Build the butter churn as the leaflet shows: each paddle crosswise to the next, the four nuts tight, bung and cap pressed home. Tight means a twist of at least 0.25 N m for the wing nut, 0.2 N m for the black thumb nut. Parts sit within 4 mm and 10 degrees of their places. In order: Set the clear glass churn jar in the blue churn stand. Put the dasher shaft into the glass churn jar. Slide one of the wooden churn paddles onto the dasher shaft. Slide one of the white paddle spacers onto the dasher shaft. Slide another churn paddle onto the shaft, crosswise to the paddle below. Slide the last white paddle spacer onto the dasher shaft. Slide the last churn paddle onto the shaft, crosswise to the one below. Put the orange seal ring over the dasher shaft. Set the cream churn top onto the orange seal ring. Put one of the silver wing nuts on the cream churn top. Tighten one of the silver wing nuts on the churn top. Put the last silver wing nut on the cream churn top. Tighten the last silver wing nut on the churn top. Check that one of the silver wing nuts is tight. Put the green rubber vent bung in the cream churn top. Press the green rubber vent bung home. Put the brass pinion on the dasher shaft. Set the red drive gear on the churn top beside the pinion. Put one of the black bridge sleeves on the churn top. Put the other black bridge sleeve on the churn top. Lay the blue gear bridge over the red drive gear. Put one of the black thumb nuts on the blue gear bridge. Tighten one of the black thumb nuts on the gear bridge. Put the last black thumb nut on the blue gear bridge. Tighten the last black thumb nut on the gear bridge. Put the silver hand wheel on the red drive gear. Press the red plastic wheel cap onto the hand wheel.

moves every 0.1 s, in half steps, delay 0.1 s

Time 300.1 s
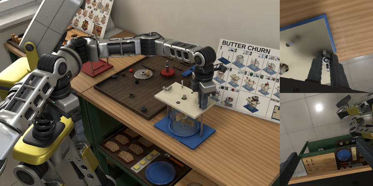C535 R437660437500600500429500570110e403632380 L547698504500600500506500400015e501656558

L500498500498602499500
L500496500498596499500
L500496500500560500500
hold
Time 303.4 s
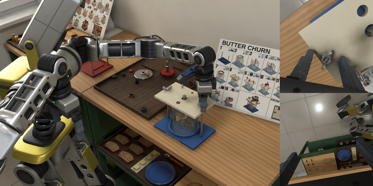C535 R437660437500600500429500570110e403632379 L547698504500600499490501600049e501660557

hold
hold
L500500500500502500460
L500500500500500500460
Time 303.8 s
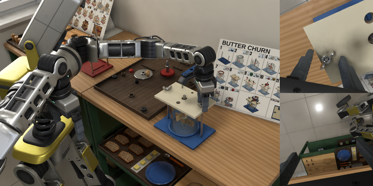C535 R437660437500600500429500570110e403632379 L547698504500600500487500599049e501660557

L500500500500500500460
hold
hold
hold
L500500500500542500500
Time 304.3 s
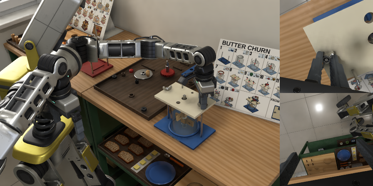C535 R437660437500600500429500570110e403632379 L547698504500600500487500599015e501660557

L500500500500586500500e501488504
L500500500500600500500
L500500500500600500500
L500500500500602500500
